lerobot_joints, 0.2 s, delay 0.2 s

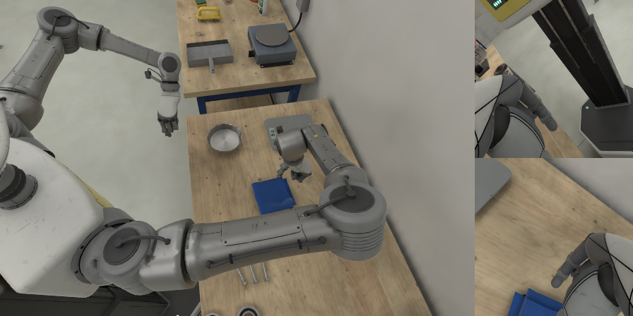R joints 88 69 -107 95 -99 62 -82, 588 -335 979, -23 25 -94, 59 -73 -34, 28, tips 14 20 134, 16 82 135, 7 47 80, -11 44 71. L joints 85 54 -98 96 -44 72 71, 472 120 1049, -3 -2 -100, 86 50 -4, 25, tips 14 -22 134, 17 -79 136, 7 -47 80, -11 -43 71. Torso joints 815. Camera 140 -428 1807, 42 30 -86, 58 -82 0
{"right_j1.pos": 87.8, "right_j2.pos": 69.4, "right_j3.pos": -106.9, "right_j4.pos": 95.0, "right_j5.pos": -98.8, "right_j6.pos": 62.1, "right_j7.pos": -82.0, "right_grip.pos": 27, "right_thumb_x.pos": 13.5, "right_thumb_y.pos": 20.0, "right_thumb_z.pos": 134.2, "right_index_x.pos": 16.1, "right_index_y.pos": 81.6, "right_index_z.pos": 135.2, "right_middle_x.pos": 6.8, "right_middle_y.pos": 47.2, "right_middle_z.pos": 80.1, "right_ring_x.pos": -11.0, "right_ring_y.pos": 43.7, "right_ring_z.pos": 71.4, "left_j1.pos": 85.0, "left_j2.pos": 54.4, "left_j3.pos": -98.2, "left_j4.pos": 96.0, "left_j5.pos": -44.5, "left_j6.pos": 72.2, "left_j7.pos": 70.9, "left_grip.pos": 24, "left_thumb_x.pos": 13.9, "left_thumb_y.pos": -22.2, "left_thumb_z.pos": 134.1, "left_index_x.pos": 16.6, "left_index_y.pos": -79.4, "left_index_z.pos": 135.6, "left_middle_x.pos": 7.0, "left_middle_y.pos": -47.3, "left_middle_z.pos": 80.3, "left_ring_x.pos": -11.1, "left_ring_y.pos": -43.1, "left_ring_z.pos": 70.8, "t1.pos": 815.2}

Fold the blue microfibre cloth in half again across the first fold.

{"right_j1.pos": 83.7, "right_j2.pos": 69.1, "right_j3.pos": -106.3, "right_j4.pos": 92.6, "right_j5.pos": -98.7, "right_j6.pos": 55.6, "right_j7.pos": -94.7, "right_grip.pos": 28, "right_thumb_x.pos": 13.8, "right_thumb_y.pos": 19.5, "right_thumb_z.pos": 133.7, "right_index_x.pos": 16.0, "right_index_y.pos": 81.6, "right_index_z.pos": 135.1, "right_middle_x.pos": 6.7, "right_middle_y.pos": 47.2, "right_middle_z.pos": 79.6, "right_ring_x.pos": -11.0, "right_ring_y.pos": 43.9, "right_ring_z.pos": 71.5, "left_j1.pos": 85.0, "left_j2.pos": 54.4, "left_j3.pos": -98.2, "left_j4.pos": 96.0, "left_j5.pos": -44.4, "left_j6.pos": 72.2, "left_j7.pos": 70.8, "left_grip.pos": 24, "left_thumb_x.pos": 13.7, "left_thumb_y.pos": -22.0, "left_thumb_z.pos": 134.1, "left_index_x.pos": 16.5, "left_index_y.pos": -79.4, "left_index_z.pos": 135.5, "left_middle_x.pos": 6.2, "left_middle_y.pos": -47.2, "left_middle_z.pos": 80.5, "left_ring_x.pos": -11.1, "left_ring_y.pos": -43.6, "left_ring_z.pos": 70.5, "t1.pos": 815.1}
